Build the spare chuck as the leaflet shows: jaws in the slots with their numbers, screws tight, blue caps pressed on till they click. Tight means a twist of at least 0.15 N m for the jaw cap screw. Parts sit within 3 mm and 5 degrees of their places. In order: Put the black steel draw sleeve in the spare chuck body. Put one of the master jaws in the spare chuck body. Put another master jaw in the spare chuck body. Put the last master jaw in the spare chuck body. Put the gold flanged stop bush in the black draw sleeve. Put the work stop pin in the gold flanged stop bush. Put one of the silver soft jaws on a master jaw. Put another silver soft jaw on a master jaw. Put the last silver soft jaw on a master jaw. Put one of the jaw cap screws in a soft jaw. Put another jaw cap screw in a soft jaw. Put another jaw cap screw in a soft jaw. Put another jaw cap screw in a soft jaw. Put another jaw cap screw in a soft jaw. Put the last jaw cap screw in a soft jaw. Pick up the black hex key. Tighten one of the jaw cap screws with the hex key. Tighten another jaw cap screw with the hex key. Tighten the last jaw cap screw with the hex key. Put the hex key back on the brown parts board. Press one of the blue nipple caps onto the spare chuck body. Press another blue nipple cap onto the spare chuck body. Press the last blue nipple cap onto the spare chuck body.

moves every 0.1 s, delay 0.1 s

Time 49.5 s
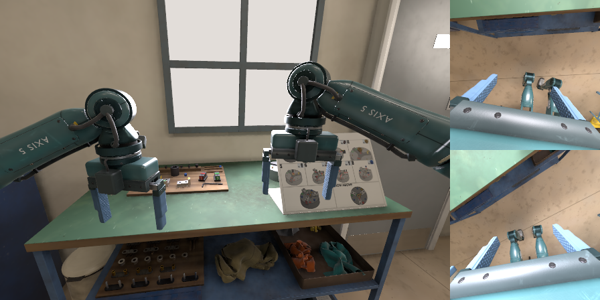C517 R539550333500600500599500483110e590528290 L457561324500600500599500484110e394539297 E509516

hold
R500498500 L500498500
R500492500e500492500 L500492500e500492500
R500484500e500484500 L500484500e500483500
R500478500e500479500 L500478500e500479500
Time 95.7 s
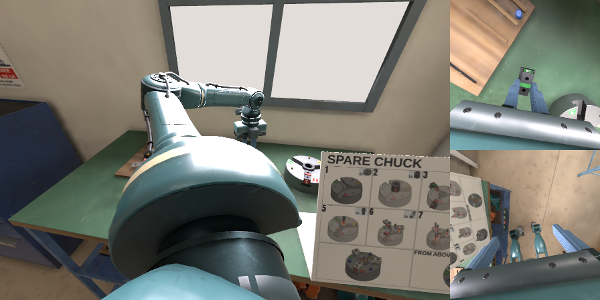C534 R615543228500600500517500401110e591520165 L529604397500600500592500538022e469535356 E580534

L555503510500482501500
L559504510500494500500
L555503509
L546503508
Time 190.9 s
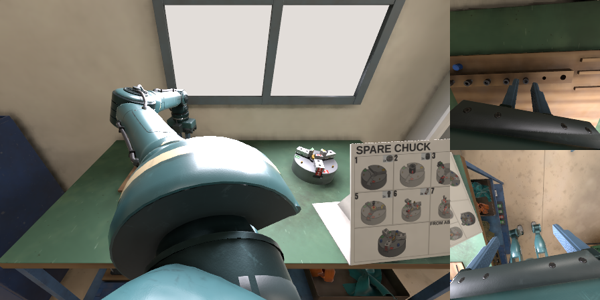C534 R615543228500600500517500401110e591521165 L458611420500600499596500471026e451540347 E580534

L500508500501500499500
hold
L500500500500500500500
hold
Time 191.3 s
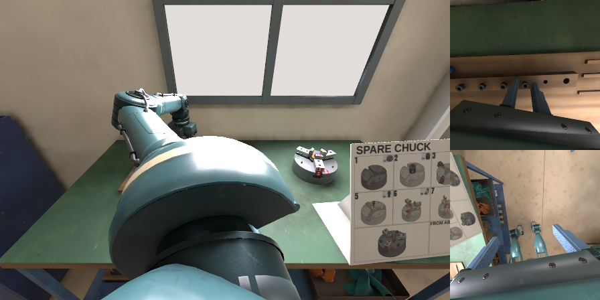C534 R615543228500600500517500401110e591521165 L458614420500600500596500471026e451541347 E580534

L500500500500500500481
hold
hold
hold
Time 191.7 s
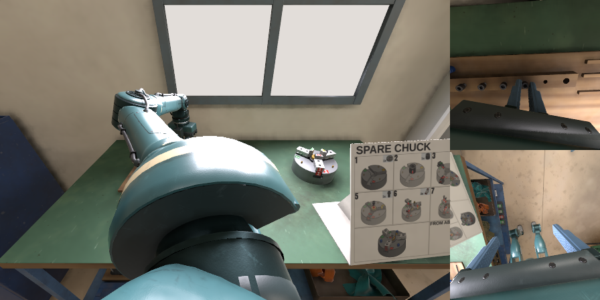C534 R615543228500600500517500401110e591521165 L458614420500600500596500471013e451541347 E580534

L500498500
L500492500
L500482500
L501466499
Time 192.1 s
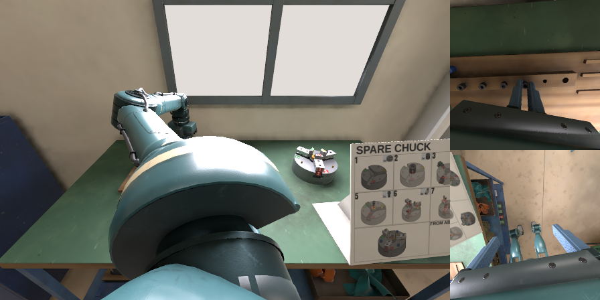C534 R615543228500600500517500401110e591521165 L458612420500600500596500471012e450539346 E580534

L506455498
L524460493
L543473488
L554485484
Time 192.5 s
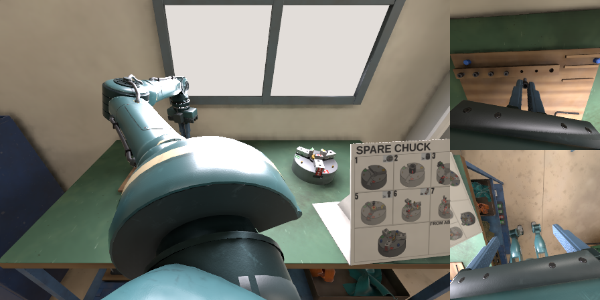C534 R615543228500600500517500401110e591521165 L466595418500600500596500471012e449531344 E580534

L558492483499499500500
L559495483
L559496483
L559495483
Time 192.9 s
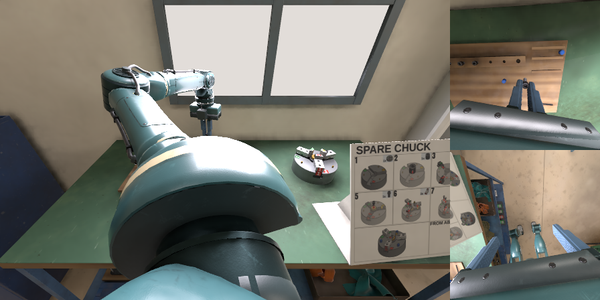C534 R615543228500600500517500401110e591521165 L491592410499600500596501472012e452528346 E580534

L559495483500499500500
L558495483
L558495483
L558495483
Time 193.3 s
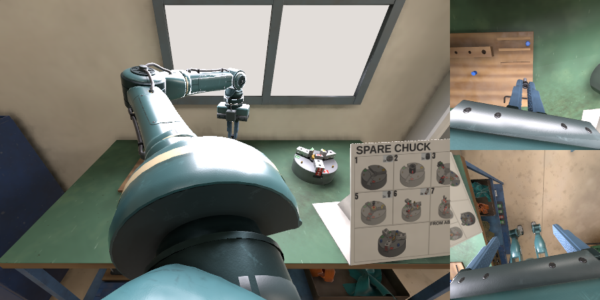C534 R615543228500600500517500401110e591521165 L516590402499600500596501473012e462530353 E580534

L559495483500499499500
L558495483
L558495483499499500500
L558495483
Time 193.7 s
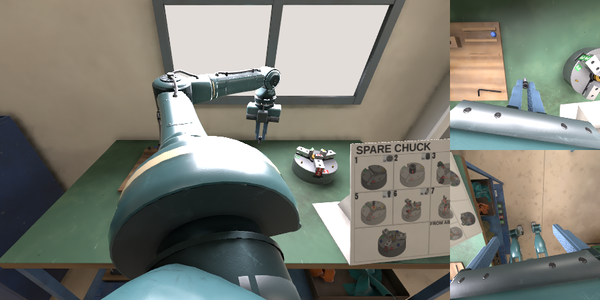C534 R615543228500600500517500401110e591521165 L542587395500600500597500474012e479538360 E580534

L558496484
L558495484
L558495483501499500500e556518500
L558498483
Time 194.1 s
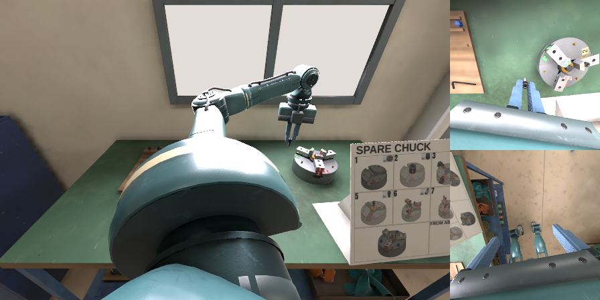C534 R615543228500600500517500401110e591521165 L568585387499600499597500475012e502548362 E580534

L555502484
L539515489500500499500
L521525495
L508523499
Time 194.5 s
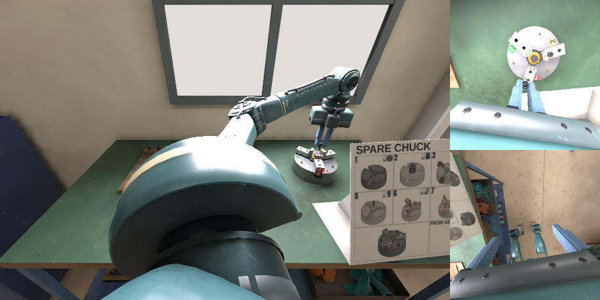C534 R615543228500600500517500401110e590521165 L588589381499600499597501476012e519552359 E580534

L502514500
L500506500500500500500
L499502500
hold
